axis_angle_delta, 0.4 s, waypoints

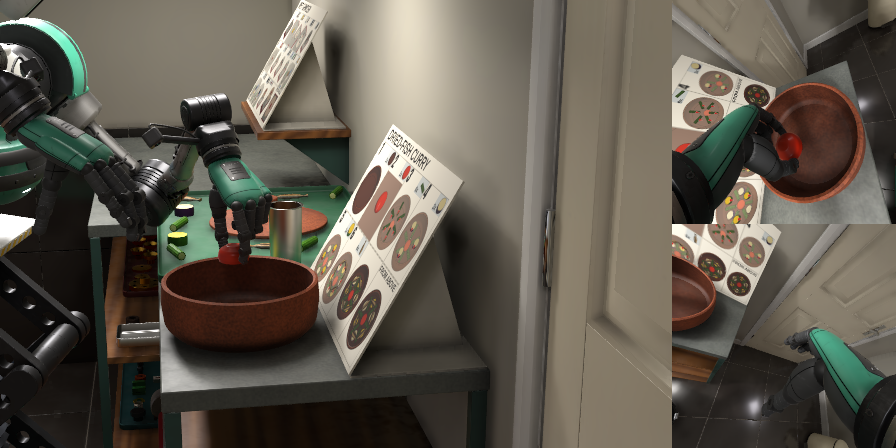R 340 -400 247, 1 0 -100, 100 0 1, 96, tips 15 -12 123, 21 106 124, 4 106 125, -13 107 122, -28 104 102. L 444 -48 112, 0 1 -100, -65 76 1, 26, tips 16 -18 124, 15 -73 125, 6 -45 62, -10 -43 56, -22 -42 50. Base. Camera 736 -1566 582, -9 96 -27, 100 9 0

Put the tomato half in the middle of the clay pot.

right position: 0.0 0.1 0.0; thumb: 0.0 0.0 0.0; index: 0.0 0.0 0.0
left position: 1.1 -3.6 -0.4; rotation: -0.46 -0.18 -0.87 1.0; gripper: 1.1; thumb: 0.1 -1.2 -0.2; index: 0.2 1.1 -0.2; middle: 0.0 0.0 0.0; ring: 0.0 0.0 0.0; little: 0.1 0.0 0.1
